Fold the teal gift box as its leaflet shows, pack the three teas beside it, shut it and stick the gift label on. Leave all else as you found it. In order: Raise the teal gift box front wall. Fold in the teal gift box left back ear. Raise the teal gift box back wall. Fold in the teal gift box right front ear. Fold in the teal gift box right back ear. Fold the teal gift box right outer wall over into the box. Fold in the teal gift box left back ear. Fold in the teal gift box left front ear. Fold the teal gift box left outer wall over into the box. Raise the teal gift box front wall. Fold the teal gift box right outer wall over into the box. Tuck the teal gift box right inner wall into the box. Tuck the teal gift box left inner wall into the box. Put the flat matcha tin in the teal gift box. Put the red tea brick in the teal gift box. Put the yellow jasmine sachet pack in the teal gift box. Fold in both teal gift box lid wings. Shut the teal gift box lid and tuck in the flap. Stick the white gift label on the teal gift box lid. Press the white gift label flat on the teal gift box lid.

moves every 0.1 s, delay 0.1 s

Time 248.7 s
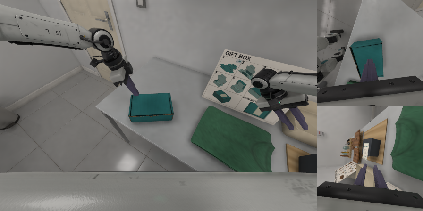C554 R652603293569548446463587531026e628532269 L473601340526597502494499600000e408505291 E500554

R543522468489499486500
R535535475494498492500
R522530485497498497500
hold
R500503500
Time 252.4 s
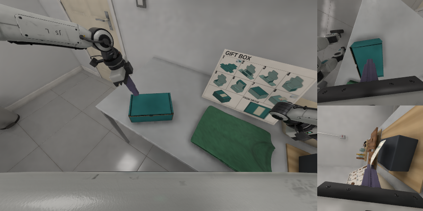C554 R679604270577523441482597515000e635538254 L473601340526597502494499600000e407505291 E500554

R469493545500492499500e482494539
R472499545499483498500e485495529
R475499543500474498500e491496516
R475499542501471498500e494495510
R474499543501470499500e496499506
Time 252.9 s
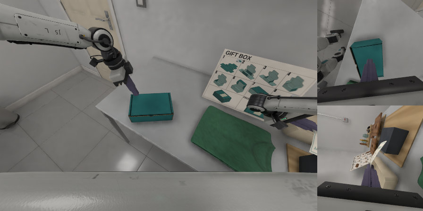C554 R664600293593521468481598509000e629533268 L473601340526597502494499600000e408505290 E500554

R474499543501470499500e501506498
R473499542501470499500e504511493 Le500502500
R473498542501470498500e506512489
R472499542502470498500e507511487
R469500539502469499500e508510484
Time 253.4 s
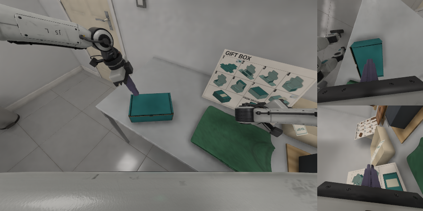C554 R649599316595518524481598500000e629537267 L473601340526597502494499600000e408506291 E500554

R468500533502471499500e508511482
R479499519501482499500e505507488
R493500506
hold
hold
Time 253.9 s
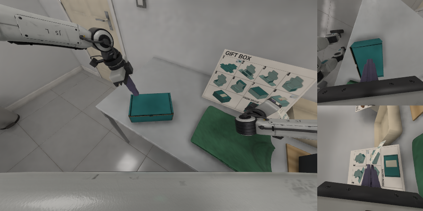C554 R638599328582517554483598496000e632540261 L473601340526597502494499600000e408505291 E500554

hold
hold
hold
R501500499
hold
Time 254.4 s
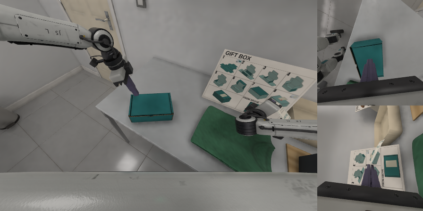C554 R638599327582517554483598496000e632540261 L473601340526597502494499600000e408505291 E500554

hold
hold
R480501510501487500500e504505490
R460501519501474500500e508510478
R454500517501470499500e510507473
R453499515502469499500
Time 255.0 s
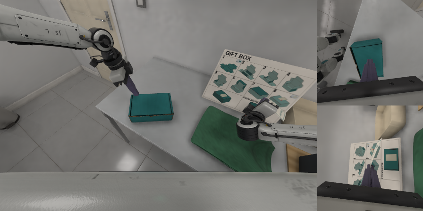C554 R630600331571516569484598493000e634543256 L473601340526597502494499600000e407505291 E500554

R451499514502468499500
R450500513502468500500
R450500513502468500500
R450500512501469500500
R450500512501469500500
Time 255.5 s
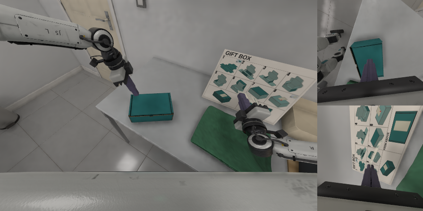C554 R604599340521512597490599490000e638541245 L473601340526597502494499600000e407505291 E500554

R450500511502468500500
R450501510502468500500
R451502510501469501500
R451501507501469501500
R451501503501469500500
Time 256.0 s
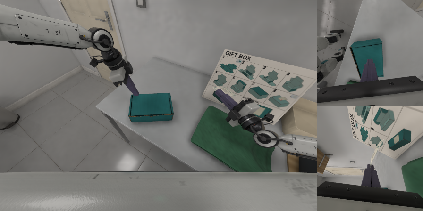C554 R577599346464509593496599489000e638541245 L473601340526597502494499600000e407505291 E500554

R452503498500469500500
R452504493500469501500
R450503489500469501500
R449502486500469501500
R450501485500469501500
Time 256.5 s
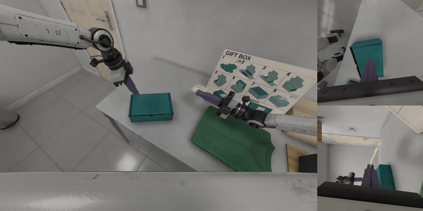C554 R550600345419507558501599490000e632542260 L473601340526597502494499600000e407505291 E500554

R451501484500470502500
R451501484500470502500
R451502483500471501500
R449504483500479500500
R446506484500488500500
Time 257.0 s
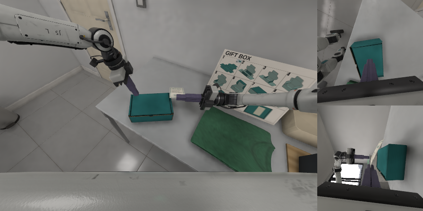C554 R522601336400504503504600491000e612544286 L473601340526597502494499600000e408505291 E500554

R445512485501495501500
R449516487
R469512491
hold
hold
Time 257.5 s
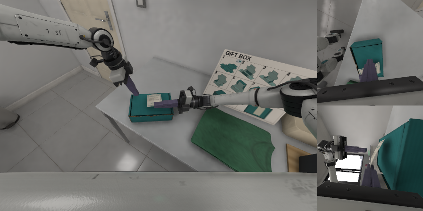C554 R496607329400503492504600492000e598551293 L474601340526597502494499600000e408505290 E500554

R501500501
hold
hold
hold
hold
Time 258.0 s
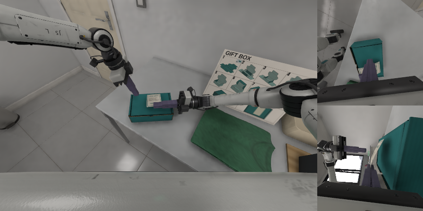C554 R496607329400503492504600492000e598550293 L473601340526597502494499600000e408505291 E500554

R501505501 L515502505500500503514
R501510502 L529505511499500507510
R502513502 L536507513499500509500
R502512502 L536508513500500509500
R500507501 L534508512500500508500
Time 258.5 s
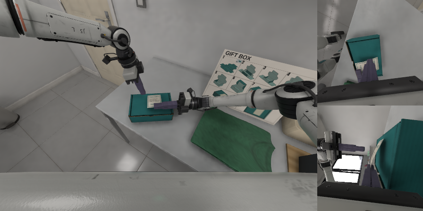C554 R496611329400503492504600492000e596553293 L483603343518598501494500600000e422506297 E500554

L532510510500500508500
R500500500 L526520506500500508500
L517528503500500508500
L508526502501500505500
L502519501
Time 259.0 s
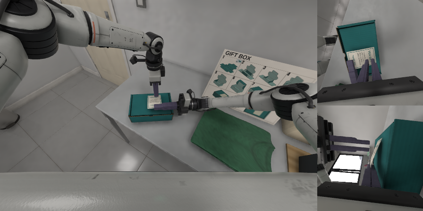C554 R496612330400503492504600493000e595554294 L499612348502600500494501600010e448515302 E500554

L499515500
L499514500
L500509500
hold
hold
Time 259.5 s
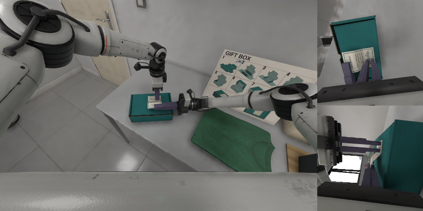C554 R496612330400503492504600493000e595555294 L499619348500600501494499600010e450519303 E500554

R500500499500500500514
R500500499500500499509
hold
hold
R502500501500500500500
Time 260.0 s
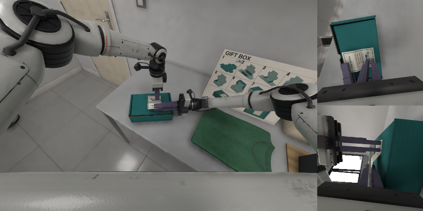C554 R496612330400503492504600492011e595554294 L499619348500600501494499600010e450519303 E500554

R514500502
R527500504
R532498504
R532496504 L498504500
R535491504501500499505 L490494500
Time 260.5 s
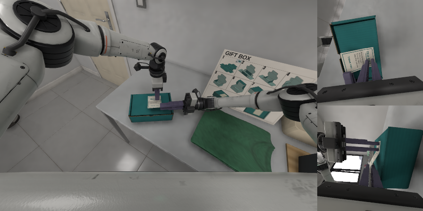C554 R506612331400503493504600492008e599553292 L499619348500600501494499600010e450519303 E500554

R540485504503500497522 L481486500
R542483503503499497500 L481497500
R544485503503499497533 L485514498e485509502
R545488504503500498500 L491516498e491512503
R541490503503500498500 L496504499e495504501
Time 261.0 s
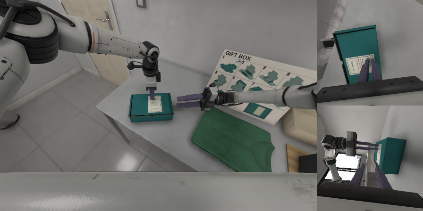C554 R528604333401508493509600497050e610544287 L492619348501600501494499600010e443517303 E500554

R525495501 L496497497
L497489494
L501489483
L503498472
R500500500 L502510479
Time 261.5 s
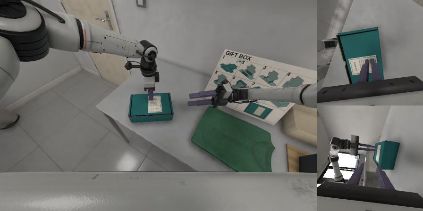C555 R540602333401510493510599499050e614541284 L491616344501600501494499600010e439514302 E500554

L501515493
L500512498
L501503498
L510493500
L519485501
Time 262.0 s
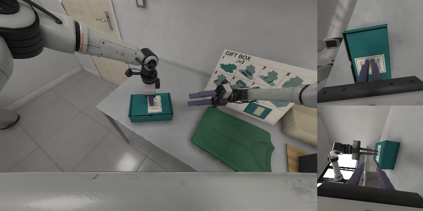C554 R540602333401510493510599499050e614541284 L491619339500600502494499600010e439513302 E500554

L520496502
L515515501
L508516501
L503504500
L501495497
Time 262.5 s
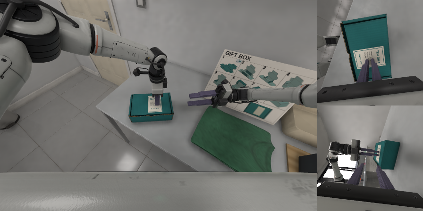C554 R540602333401510493510599499050e614541284 L499619339500600501494499600010e446516302 E500554

L501487493
L502489482
L502499472
L501509479
L501514492
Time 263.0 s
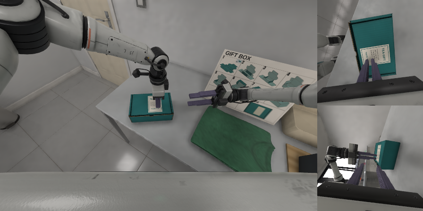C554 R540602333401510493510599499050e614541284 L500616331500600501494499600010e444510301 E500554

L501511497
L498502499
L489491499
L480484500
L480496500
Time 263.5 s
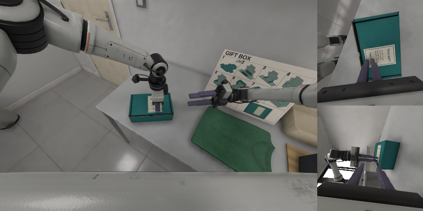C554 R540602333401510493510599499050e614541284 L499618329500600501494499600010e442510301 E500554

L484514499
L491515499
L498506500
hold
hold
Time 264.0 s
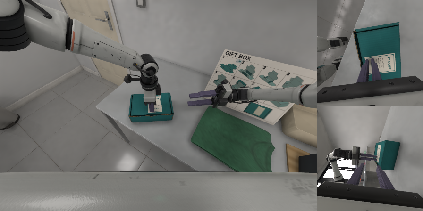C554 R540602333401510493510599499050e614541284 L492620329501600501494499600010e437509301 E500554

hold
hold
R499500501
hold
hold
R500500501
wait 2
L498484498
